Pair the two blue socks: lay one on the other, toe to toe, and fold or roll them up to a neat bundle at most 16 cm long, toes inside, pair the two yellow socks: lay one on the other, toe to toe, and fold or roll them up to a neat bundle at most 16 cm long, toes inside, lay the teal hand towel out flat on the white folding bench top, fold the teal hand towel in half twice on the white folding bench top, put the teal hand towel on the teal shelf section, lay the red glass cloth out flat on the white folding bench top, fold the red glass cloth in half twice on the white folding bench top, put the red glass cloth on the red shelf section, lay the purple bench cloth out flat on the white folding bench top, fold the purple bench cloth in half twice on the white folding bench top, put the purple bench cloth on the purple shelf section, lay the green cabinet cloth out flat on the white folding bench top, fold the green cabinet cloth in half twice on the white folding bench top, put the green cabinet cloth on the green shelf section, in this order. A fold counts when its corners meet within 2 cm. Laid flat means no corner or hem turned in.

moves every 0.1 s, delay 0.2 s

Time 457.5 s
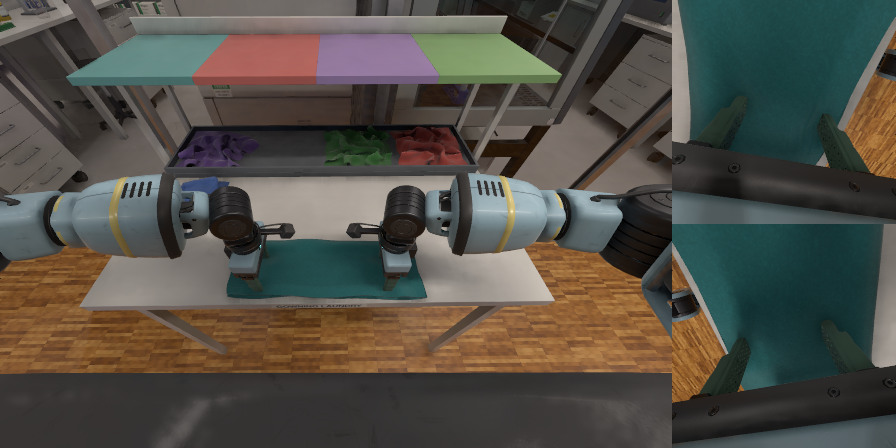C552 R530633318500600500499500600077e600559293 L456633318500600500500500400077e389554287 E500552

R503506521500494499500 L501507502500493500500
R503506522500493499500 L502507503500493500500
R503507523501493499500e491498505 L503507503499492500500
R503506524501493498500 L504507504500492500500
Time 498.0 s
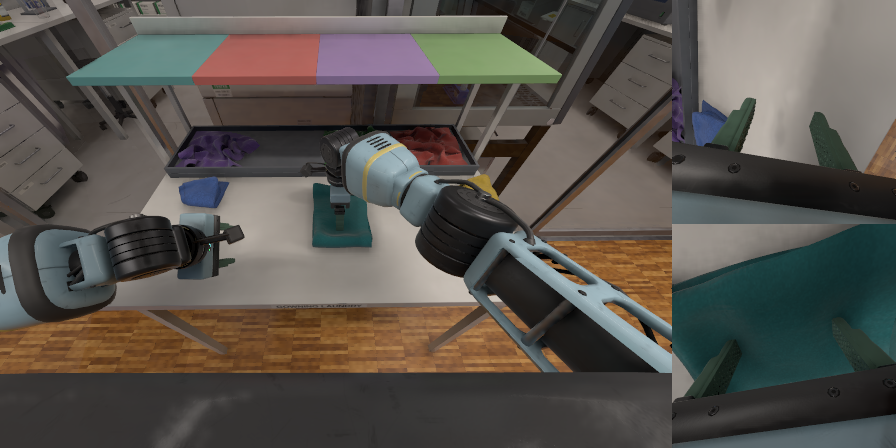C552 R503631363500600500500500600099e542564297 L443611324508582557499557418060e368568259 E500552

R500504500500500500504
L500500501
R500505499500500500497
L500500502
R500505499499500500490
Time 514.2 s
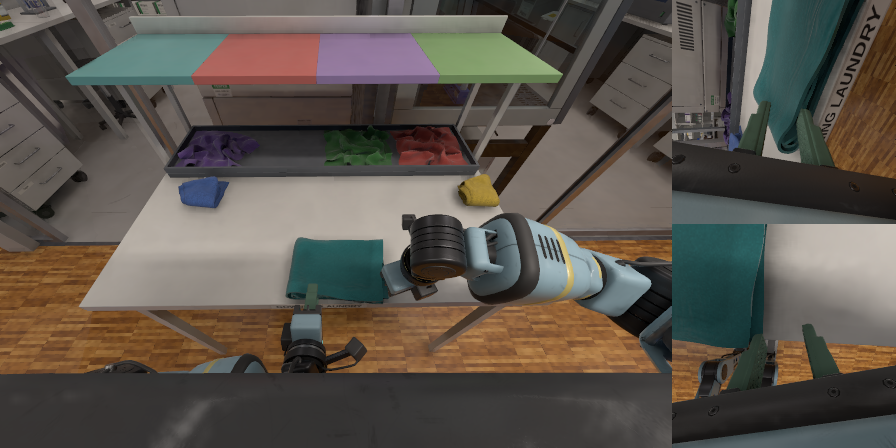C552 R536624304502598518595492531040e610578278 L488624301500539592500592461030e411615253 E500552

R500501500
hold
hold
hold
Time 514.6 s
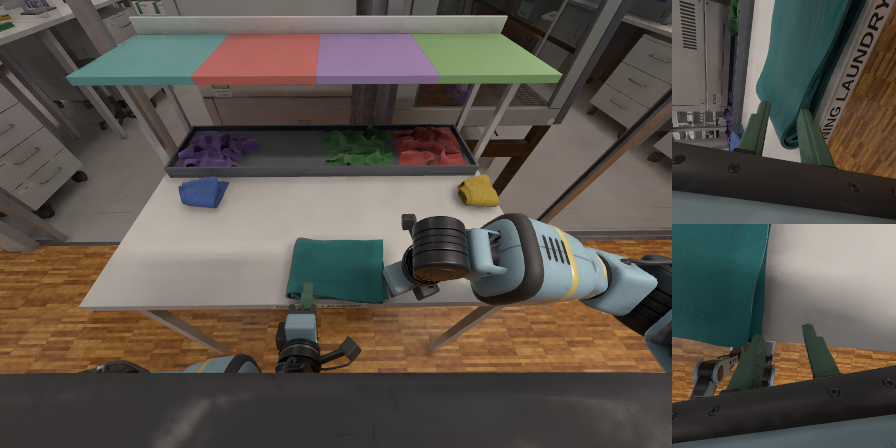C552 R536623304502598520594492534040e611578278 L486624301500538593500593462030e409614252 E500552

R500500500501499499500
R499499500502498499503 L500499501
R498498501504495499500 L500498502
R498498501505493498495 L500498503499500500500
R498498502507492497500 L501497503
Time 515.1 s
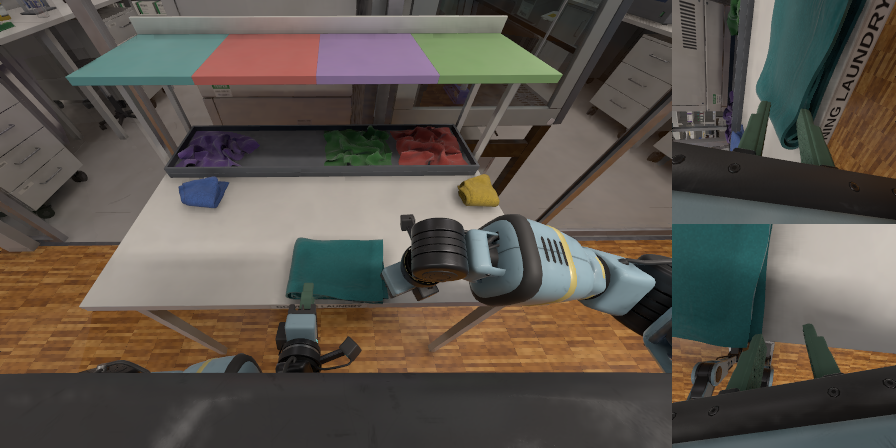C552 R536623304502598521593490535043e610578278 L486624301500538592500592462030e409614252 E500552

R496498502508490496500 L502496503
R496497502509489496500 L502496504499500500500
R496497503509488495500 L501496505
R495496503510487495500 L501496505
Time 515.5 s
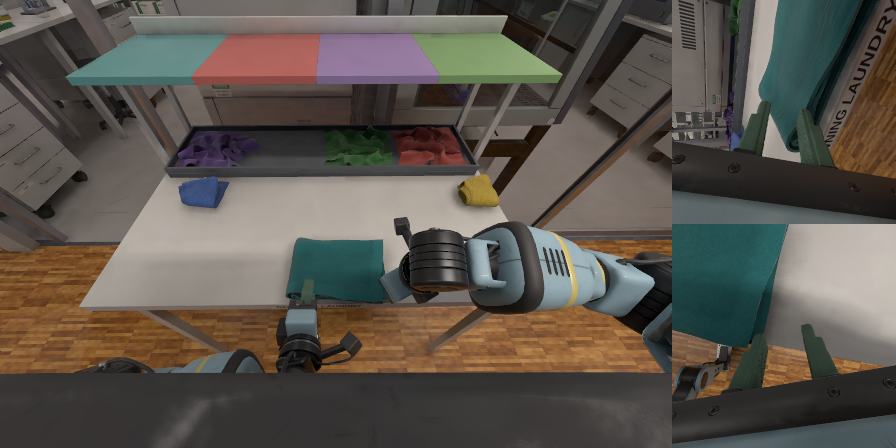C552 R535622305503595531588483545038e609577279 L487622303500539592500592461030e410614253 E500552

R494496502511487495500 L502496504499500500500
R494496502511487495503 L502496504
R494497502511487494500 L502497504
R494497502510488494494 L501498505
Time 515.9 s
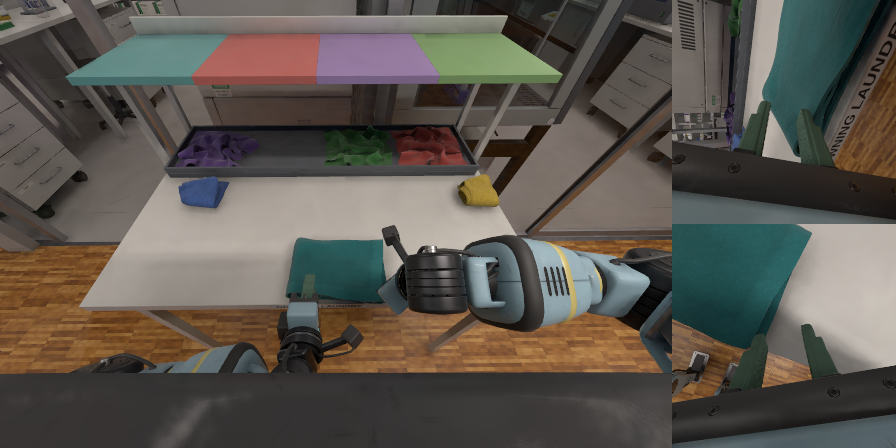C552 R533621306503589545576469557038e608577280 L487620305499540592500592460030e411613255 E500552

R494497502509489494500 L500498504
R494498502509490494500e494496506 L500498504499500500500
R495499502509491493500 L501499504
R494499502510491492500 L501500504
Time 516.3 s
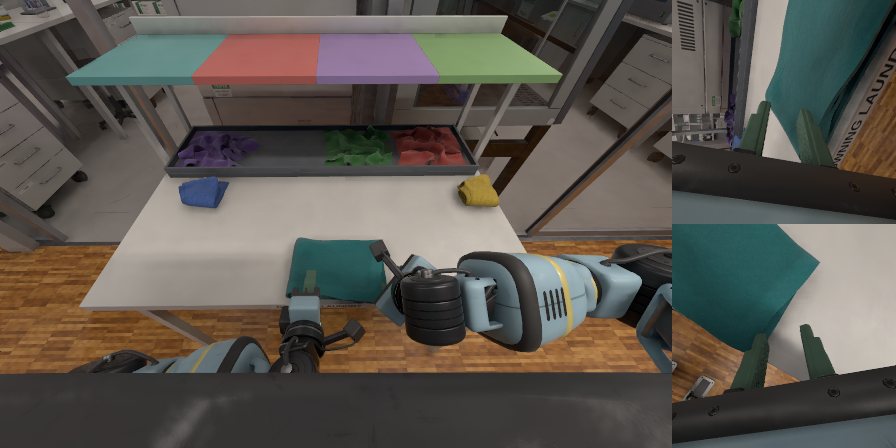C552 R530619307501581558561453564035e606576282 L488619306499540591500591460030e412613256 E500552

R494499502510491491500 L501501503
R493499502511491490500 L501501503
R492500503511492489503 L501501504
R491501502511491489500 L500501504
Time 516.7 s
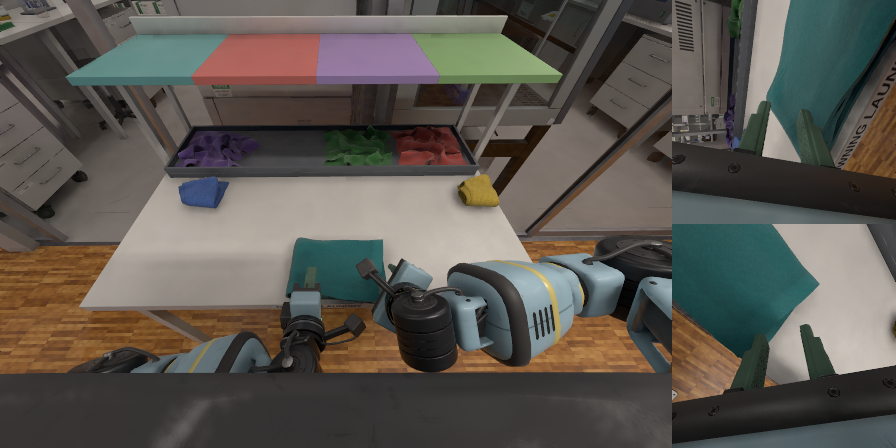C552 R527619308501572570546438563035e602575285 L488619308499541591500591459030e412613257 E500552

R492500502511491489495 L500501504
R493500502511492488500e482497510 L500502503
R492501502511493489500 L501502503
R492502502510493490500 L500501503
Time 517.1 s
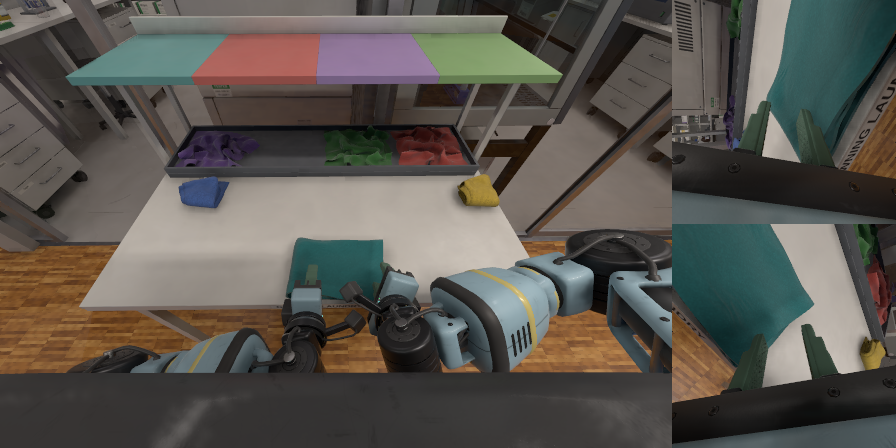C552 R524619309502559581526422556033e596576288 L489620310499541591500591459030e412613257 E500552

R493502502508494491500 L500501503
R495502501507495492500 L500502502
R496503501506496494503 L501502501
R497503500503498496500 L500502501
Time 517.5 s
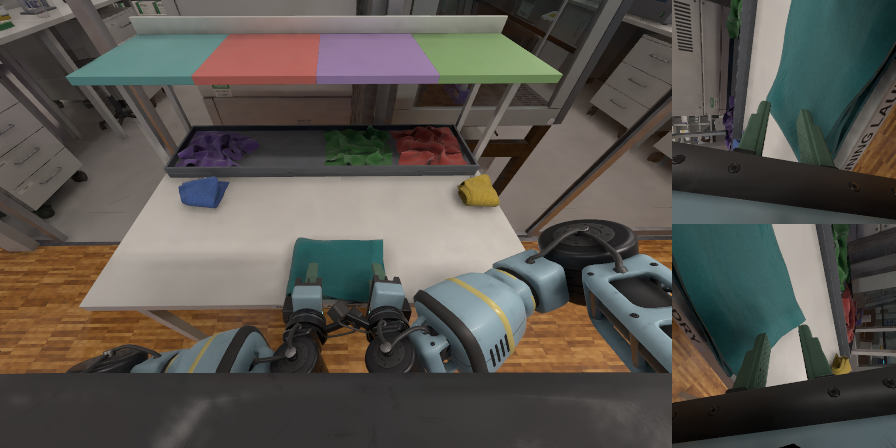C552 R521619310501546589508412546032e588575292 L489620311499541591500591459030e412612258 E500552

R498504500502499498495 L500503501
R499506500501499499500 L500504500
R499507500 L500506500
R500508500 L500507500
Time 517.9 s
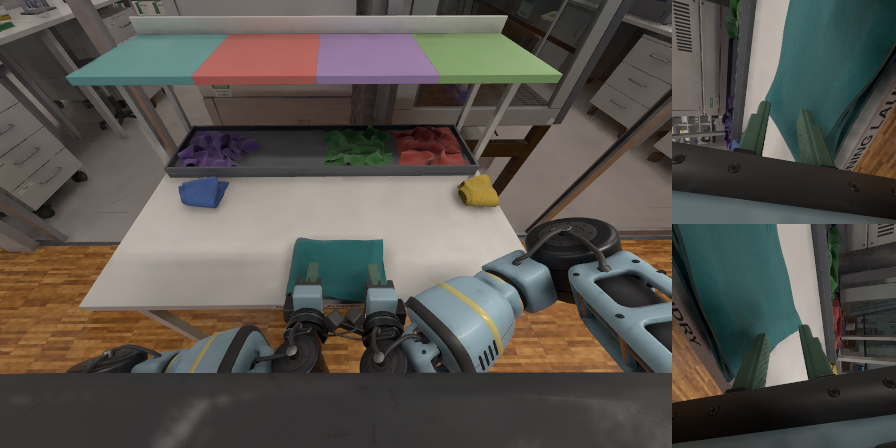C552 R519621310501540591500409540030e585576292 L489621312499541591500591459030e412613258 E500552

R500509500 L500508500
R500508500 L500508499
R500507499 L500508500
R500507500e503509495 L500507500
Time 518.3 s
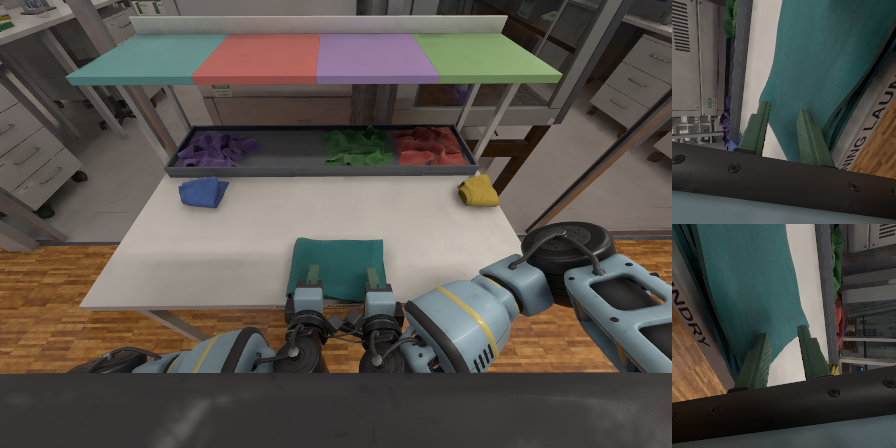C552 R519624310501540592500408540030e585577292 L489624312500541591500591459030e412613257 E500552

R500506500e505510493 L500506500e499499502
hold
hold
hold
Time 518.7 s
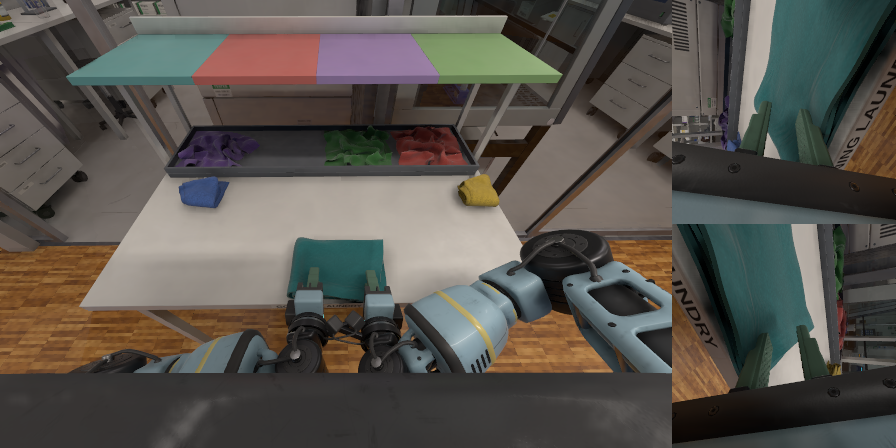C552 R519626310501539592500408539028e586580290 L489626312499540592500592460028e412613257 E500552

R500504499 L500504499
R500505498498500500500 L500505497
R501505495e503506496 L500505494
R501505492e505509494 L500505491
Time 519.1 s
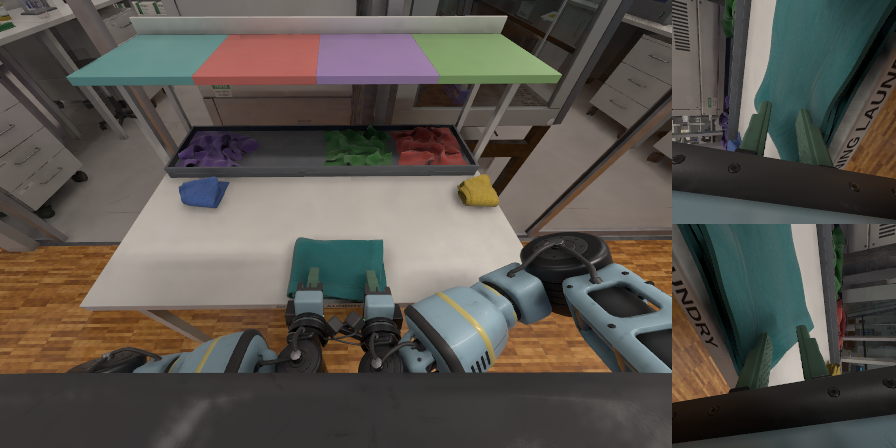C552 R519626310501539592500408539028e586581290 L489626311499540592500592460028e412613257 E500552

R501505491497499500500e505510493 L500505490
R501505491e505510493 L500505490
R501505491e503510492 L500505490
R501505491498500499500e502511492 L500505489
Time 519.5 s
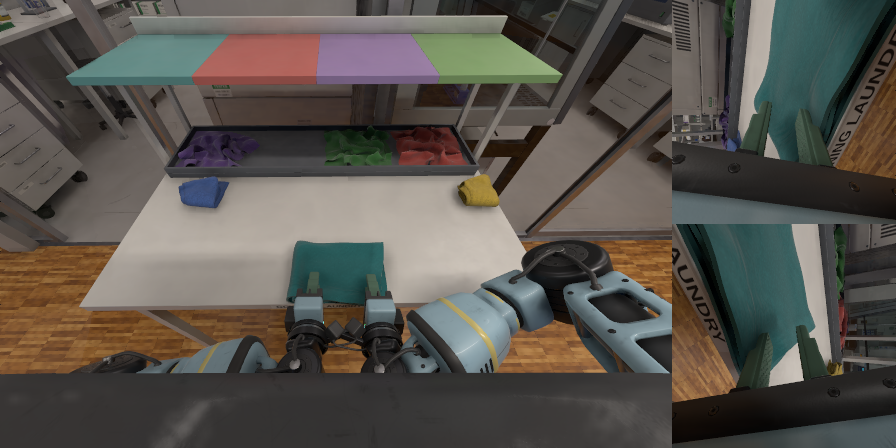C552 R519626307500540592500408540027e587583288 L489626308500540592500592460028e412613255 E500552

R501505491e502511492 L500505489
R501505491e503511491 L500505490
R501505492e503509491 L500505492
R501505494e503508492 L500505494
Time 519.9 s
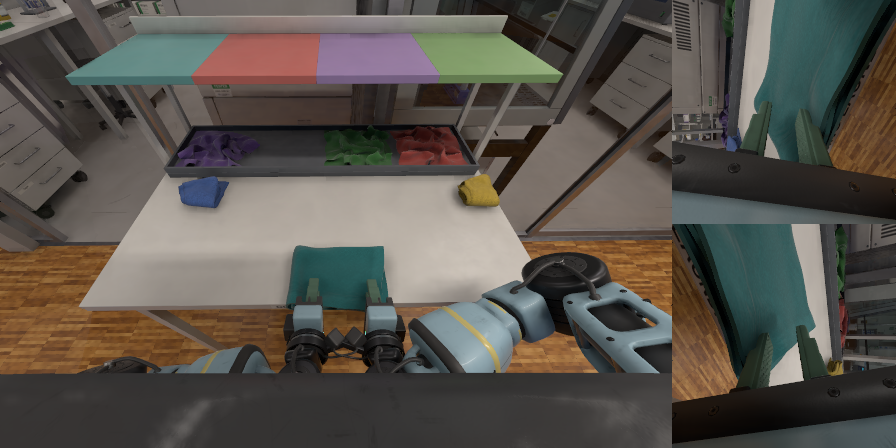C552 R519626304500540592500408540027e588587285 L489626305500540592500592460028e412614254 E500552

Re503506495 L500505495
hold
hold
hold
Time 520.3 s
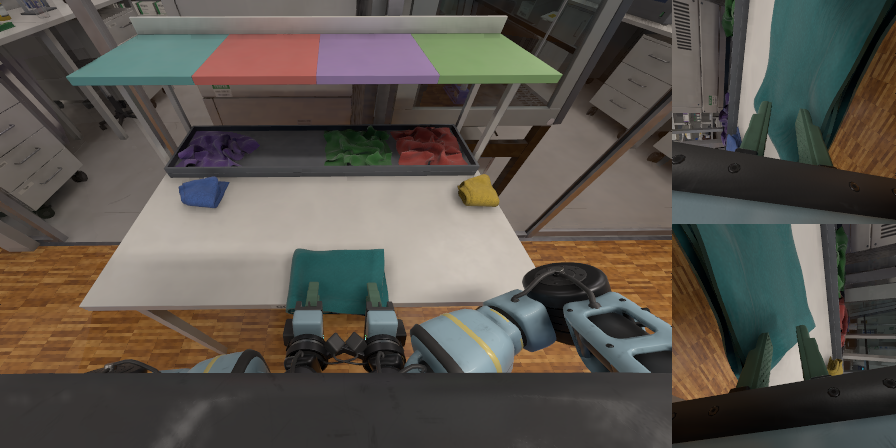C552 R519626303500540592500408540027e589590283 L489626303500540592500592460028e412615253 E500552

R501502498499500500500 L499502499
R501499497500500500500e503505495 L499499498499500501500
R502494496501500499500e504507493 L499496497501500501500
R503491496502500499500e504505493 L500492496502500501500
R504491495503500500500e504504494 L499491495502500500500
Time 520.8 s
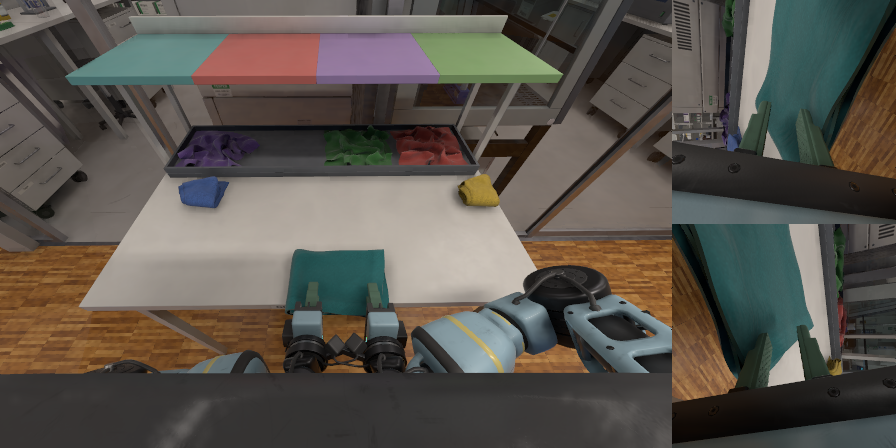C552 R519625302500539592500408539029e589591282 L489625302499539592499592461029e412615253 E500552

R505492495e505505493 L500492495502500500504
R507496493501500500500e507506492 L499497493
R510499492e510505489 L499499490
R513500491e515506485 L498500486e498504486
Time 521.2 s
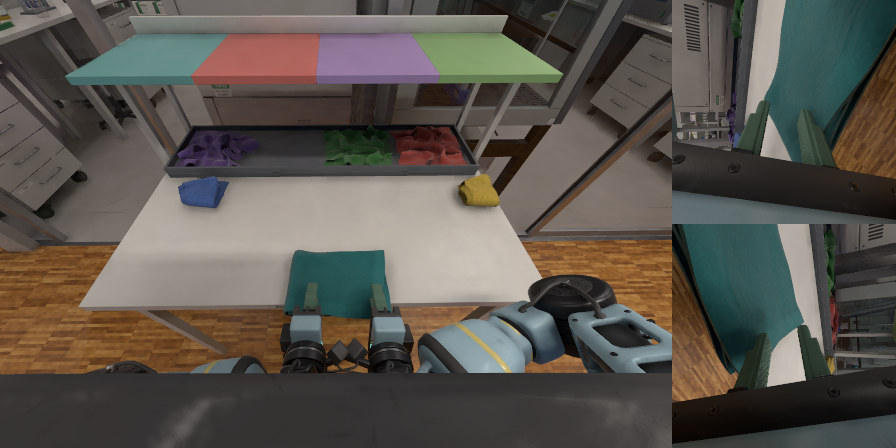C552 R521621299500536593500407536030e591593279 L489621300499536593499593464034e412615252 E500552

R517501490e520507481 L498500484e498507479
R518502490e523507478 L498502483e498507480
R518502491e522505478 L498502484e498506481
R515502493e519503481 L497502487500500500504e497504485
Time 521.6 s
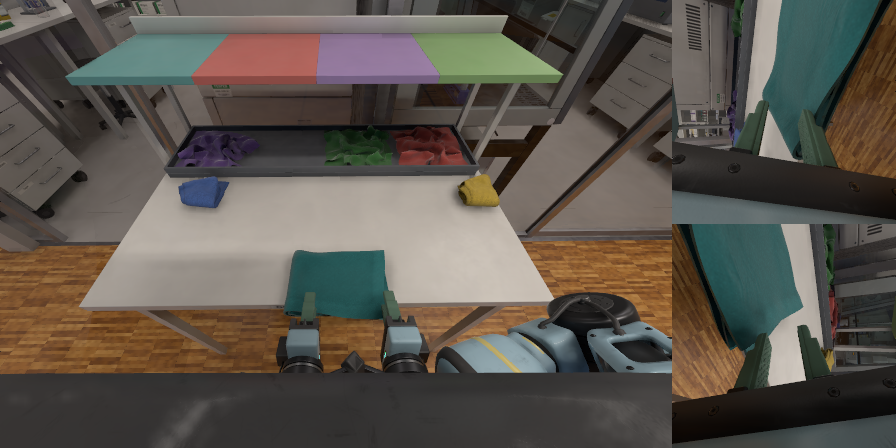C552 R527621295500536593499407536030e598596273 L488622294499537593499593463034e412617247 E500552

R512502495e514502486 L497502491
R508504498e510501488 L498504495
R506506499e508502489 L499506498500500500503
R504510500e506503489 L499509499
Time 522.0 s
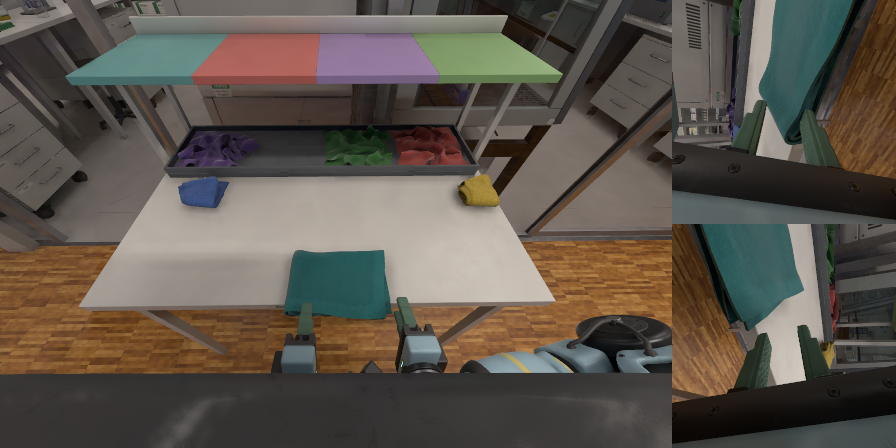C552 R533622293500536593499407536030e606597265 L487622289499537593499593463038e411619241 E500552

R503513500e505505488 L499513499500500500503
R503514500e505506485 L499514499
R503515499e505507484 L499514499500500500503
R503514500e503505488 L499514499
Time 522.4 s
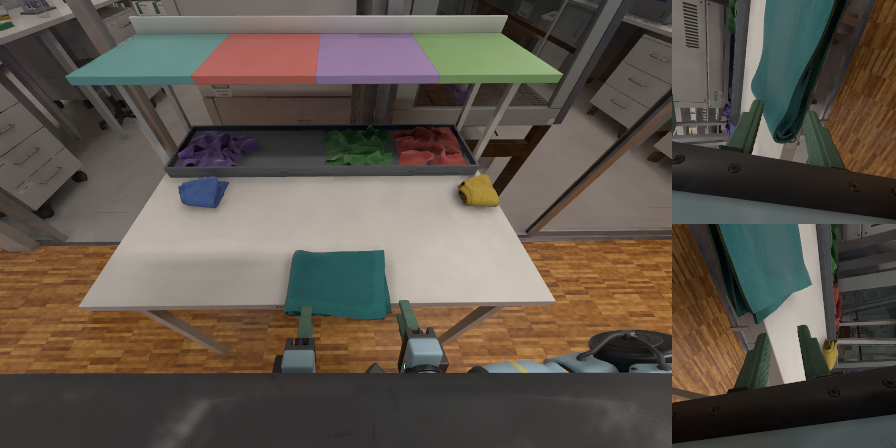C552 R535626293500536593500407536030e609598260 L486627289500536593499593464044e410618240 E500552

R502513500e501502494 L499513499500500500503
R501510500 L500509500
R500506499500500500500 L500506500
R500503499
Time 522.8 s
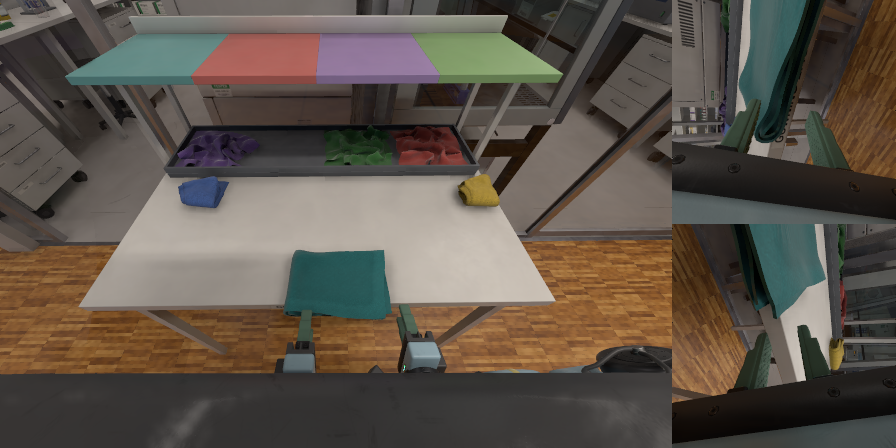C552 R536632293500536593500407536030e611600255 L486632288499536593499593464050e408618239 E500552

R500501500
hold
hold
hold
hold
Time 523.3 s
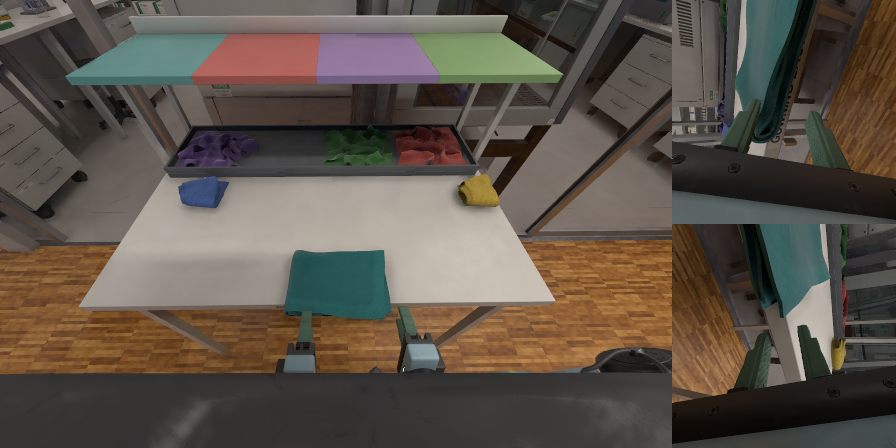C552 R536633292500536593500407536030e611601255 L486633288499536593499593464050e408618239 E500552

L501500499
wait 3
R500501500501500500500 L499499500501501500503
R500502500502500500504 L498498500501502499496
R500504500502500500500 L497496500502504498500
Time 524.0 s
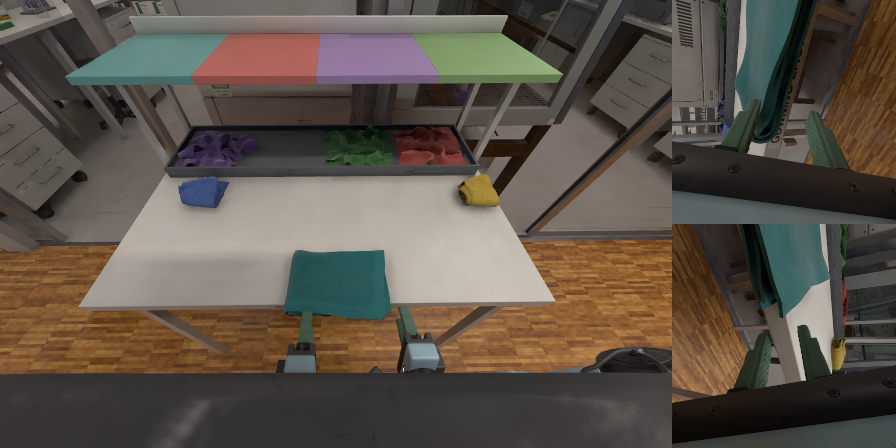C552 R536633293500536593500407536030e611601255 L486633288499536593499593464050e409619238 E500552

R499506500503500500500 L496495499504505498495
R499507500504500500500 L495495499505506498500
R499507499505500500500 L494494499505507498500
R499507500505500500500 L494493498505508497500
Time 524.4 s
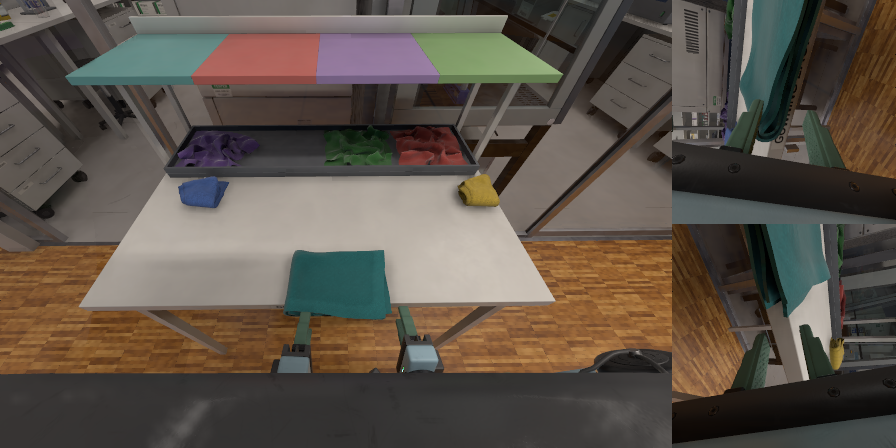C552 R536635293500532595500405532034e610601254 L485632288505533594499594467044e404617239 E500552

R499507500505500500500 L494494499506508497496
R499506501504500501500 L495495499506508498500
R499504500503500500500 L496496499505508498500
R498503501503500500500 L496497500504508498500
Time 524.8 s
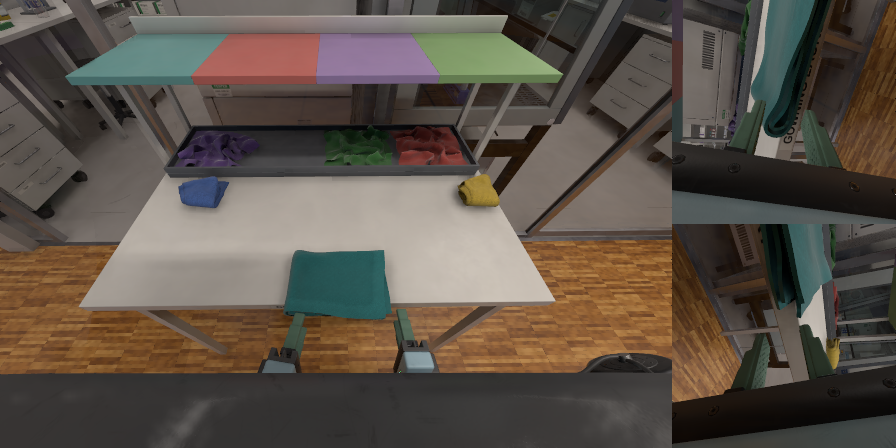C552 R536638293500525597500403525034e609603253 L482629287517525595500597475040e395612239 E500552

R497502501502500500500 L497497502504508499496
R495502502502500500500 L497497503505508499500
R493502502502500500500 L497498503505508499500
R492502502502500500500 L497499504504507499500
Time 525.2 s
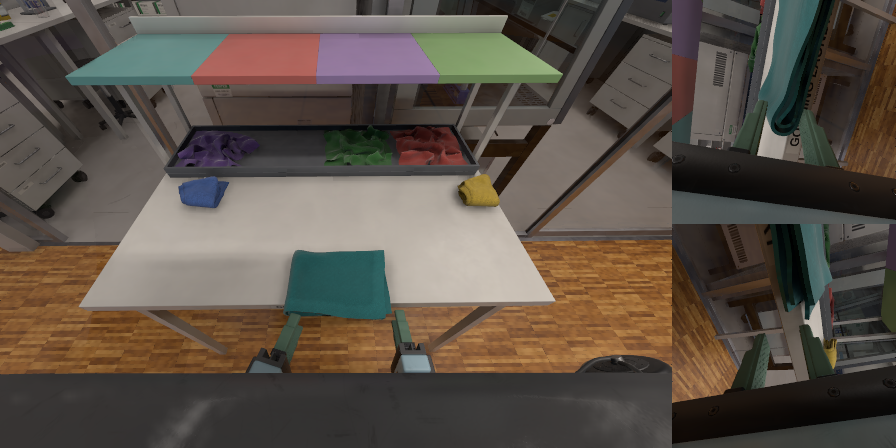C552 R535639293500521598500402521034e607605253 L481627287528518594499598481036e388607240 E500552

R492501502502500500500 L498499504503506499496
R494500502 L499499503503505499500e493490506
R496500502 L499499502502504499500e495493506
hold
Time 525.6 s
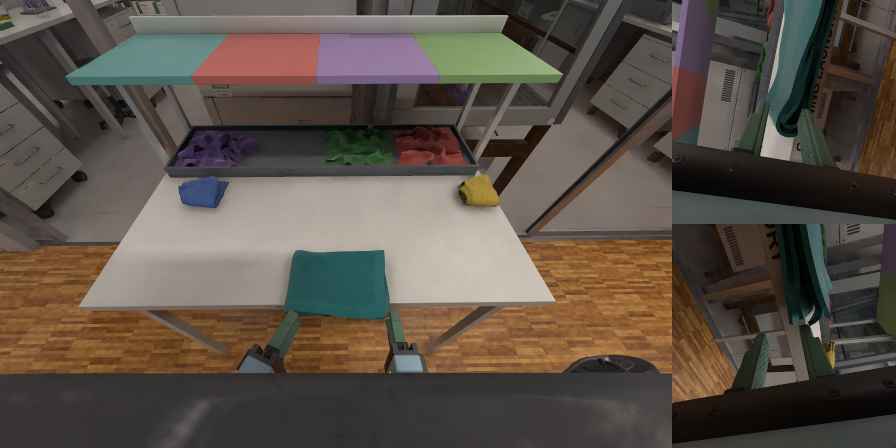C552 R531640294500518598500402518034e604607253 L480627289538512592499599488032e383602242 E500552

L500500500
hold
hold
R502500500 L500500501
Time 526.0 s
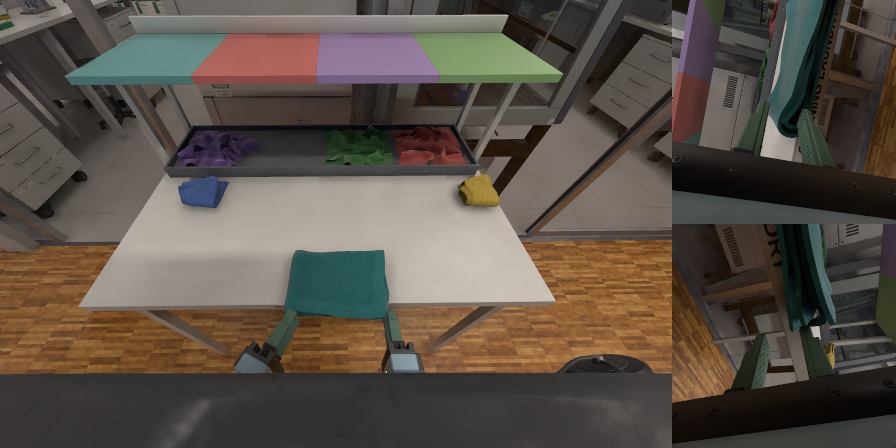C552 R530640294500518598500402518034e603607254 L479626289542510590500599489032e381600243 E500552

R503500499
R505501499501500500500 L500500502
R506501499 L500499503
R506501499 L500499504
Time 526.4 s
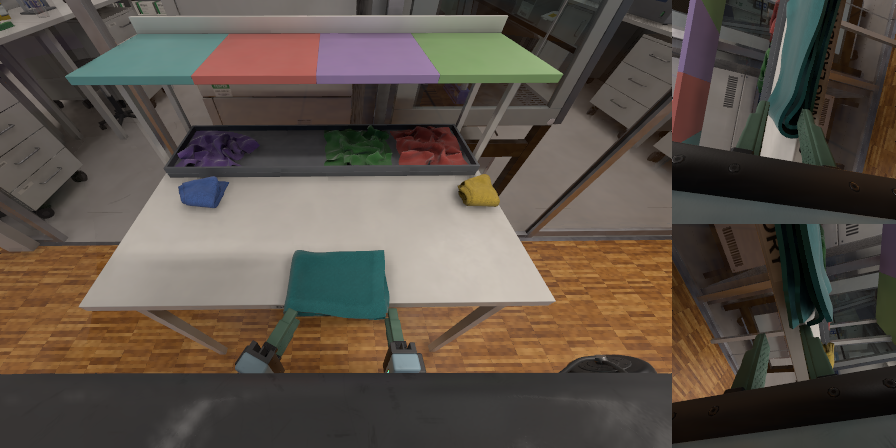C552 R531640294500518598500402518034e604607253 L479626289542510590500599489032e381600243 E500552

R505502499 L500499504
R503503500 L500500503
R501503500 L501500503
R499503500 L501499504
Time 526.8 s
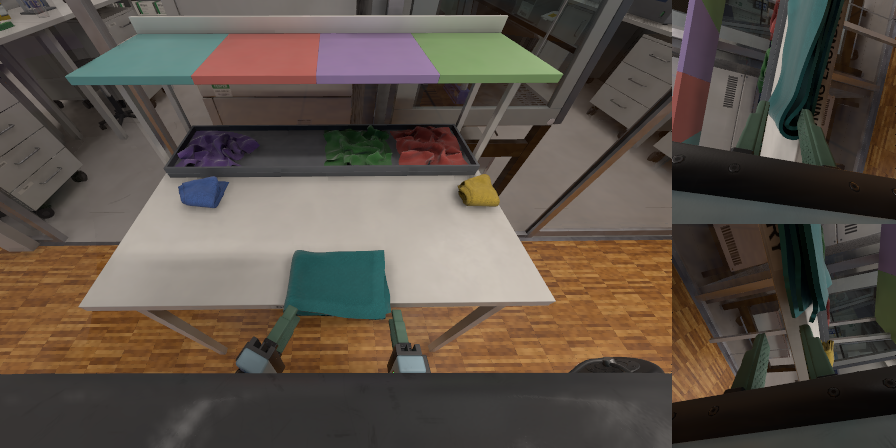C552 R534641294500517599500401517034e605606252 L479626291542510590500599489032e381600244 E500552

R499503500 L501499504
R500503500 L501500504
L501500504
R499501500 L501500504
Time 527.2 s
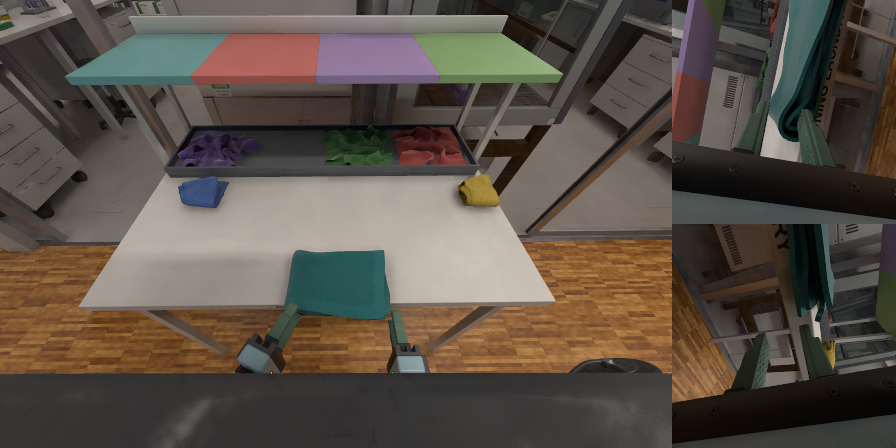C552 R534642294500517599500401517034e605606252 L480626292542510590500599489032e382600245 E500552

R497501501 L501499504
R496501501 L502499504
R495501500 L502499504
R495500499 L501500503
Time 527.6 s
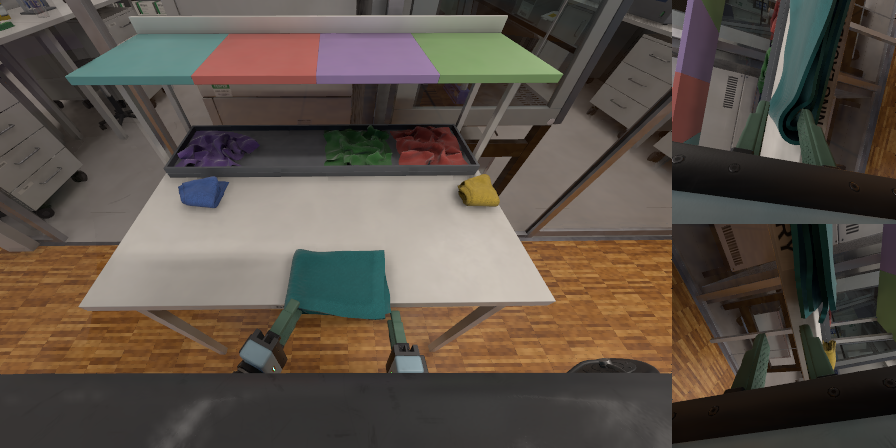C552 R533642294500517599500401517034e605607252 L480625294542510590500599489032e382600245 E500552

R496500500 L501500502
hold
hold
hold
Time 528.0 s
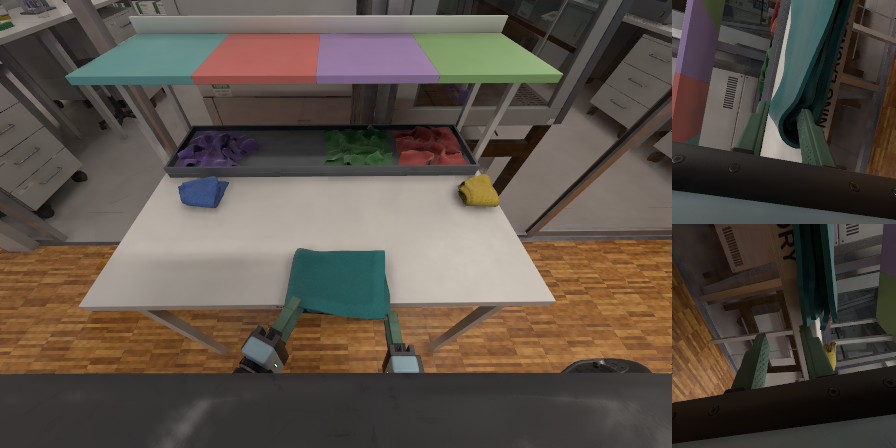C552 R531643294501517599500401517034e603608252 L481625295542510590500599489032e383600246 E500552

L500500499
L499500497
L499501495
L499501494
L499501494
L498500494
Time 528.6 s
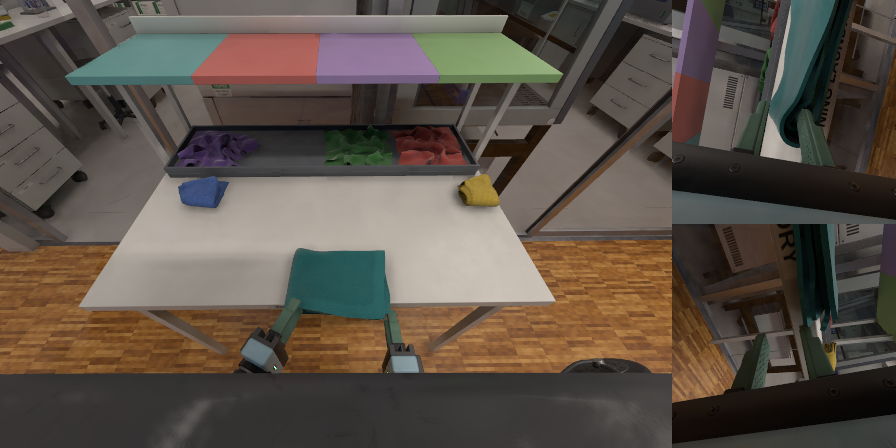C552 R531643294500517599500401517034e603608252 L481625294542510590500599489032e383600245 E500552

L498500493
L499501491
L499501490
L499501491
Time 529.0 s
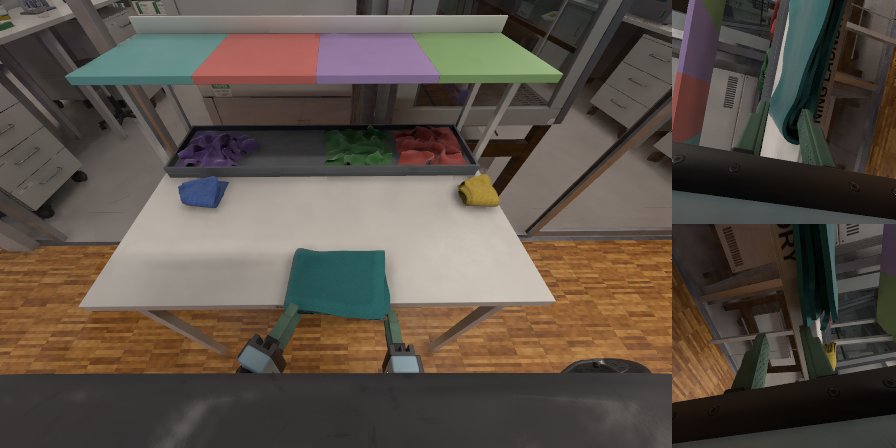C552 R531643294500517599500401517034e603608252 L480626291542510590500599489032e382600244 E500552

L499501493
L500501495
L501500497
hold
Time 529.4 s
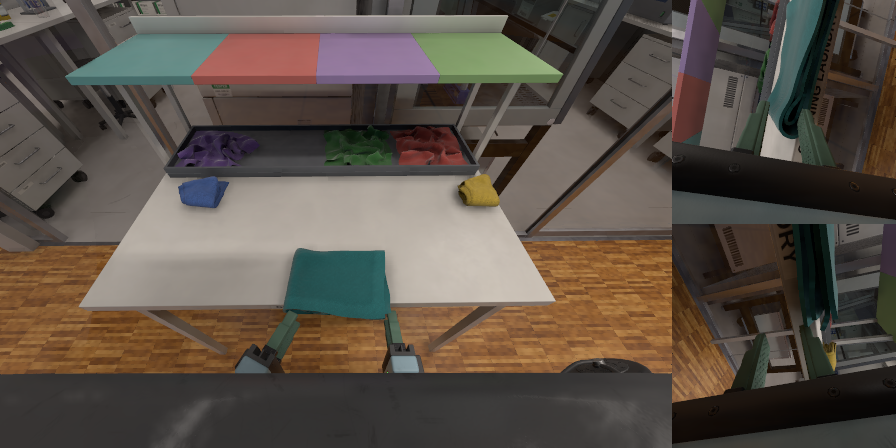C552 R531643294500517599500401517034e603608252 L480626288542510590500599489032e382601242 E500552

hold
hold
R502500499 L501500499499500500500
R505499499 L503500499498499500505e504501503
R507498499499500500500 L505499498497498501500e507504503
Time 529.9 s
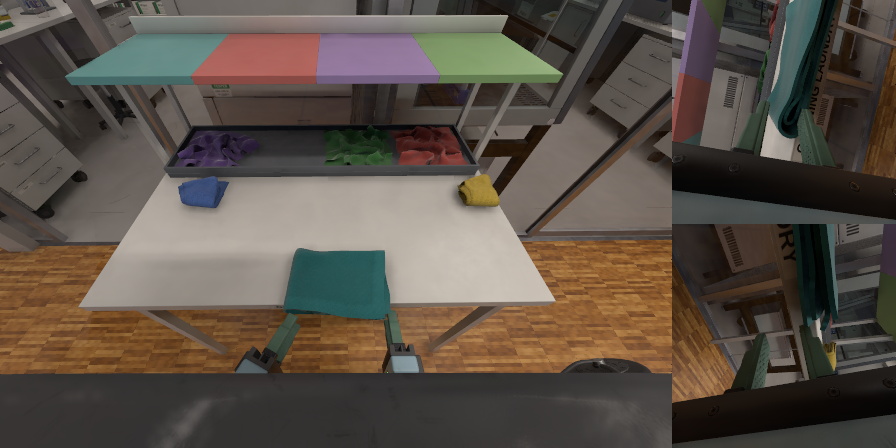C552 R531643294500517599500401517034e603608252 L480626287542510590500599489032e382601241 E500552

R508497499 L506498498496497501500
R507497499499499499500 L508498497496497500500
R505496499499499499504 L509498498497498500500
R503495500498500500500 L509499498
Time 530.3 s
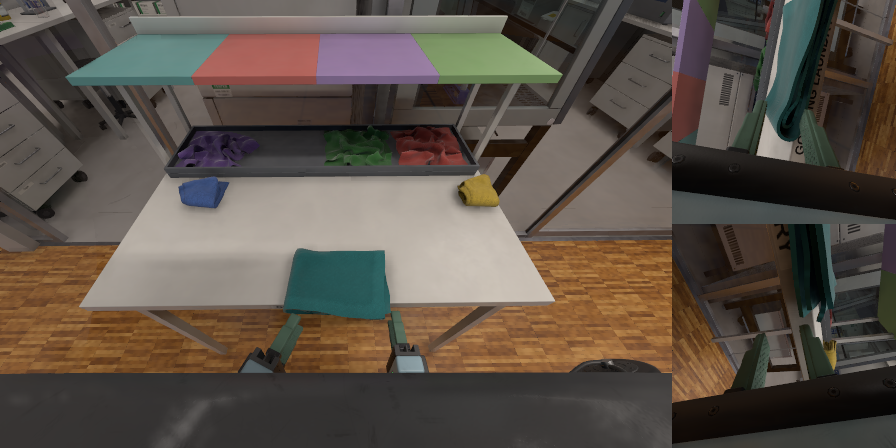C552 R534642294500518598500402518034e605606252 L482626286539514591499599485037e384603242 E500552

R501493502 L508498499
R500489503498500500500 L509498499
R500488504498500500505 L510498499500499500505
R500487504498500500500 L511499499
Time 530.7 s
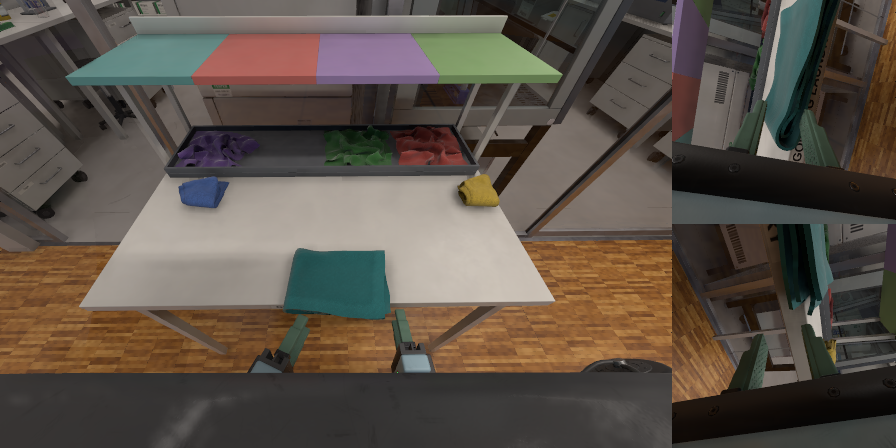C552 R535640294500520598499402520038e608605252 L485625285538517591499598482037e388606242 E500552

R499487504498500500500 L511499499
R499489504 L510499499
R499492503 L510499499
R498495502 L511499500e510505505
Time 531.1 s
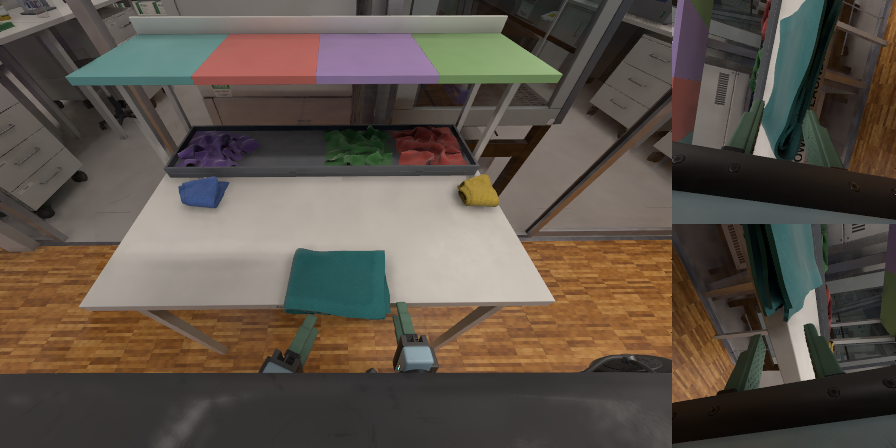C552 R535634295500523597499403523043e609603253 L490625285537517591500598482042e392609242 E500552

R496498502499500500505 L511500500
R492499502 L511500500500501500503
R490499501 L511500500
R491499500 L509500500500500500500
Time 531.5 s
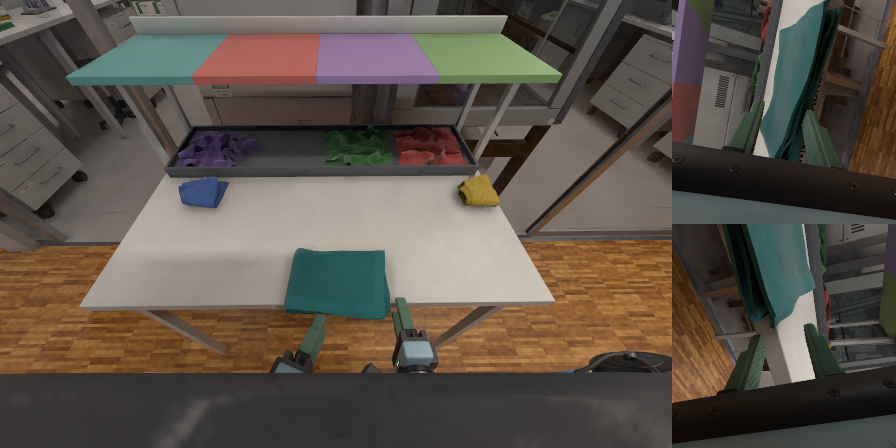C552 R534632296500524597499403524043e609603254 L494624285537516591500598482042e397612244 E500552

R494499500501500500503 L507500500500500500495
R497497500500500500495e496500504 L505500500
R499495500500500500494 L503500500
R500493501 L502500500
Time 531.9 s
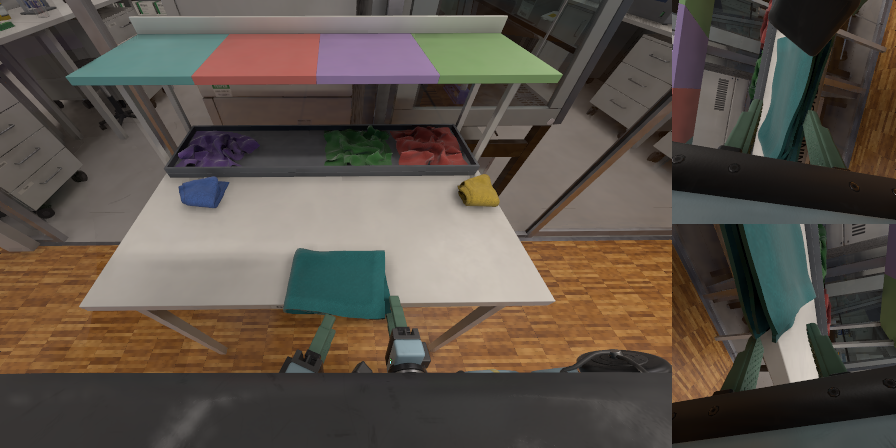C552 R531632297500524597499403524046e606604255 L498624285537517591499598482045e400613244 E500552

R500492500 L502500500
R500491500 L502500500
R500491500500500500495e502501497 L501500500
R500493501
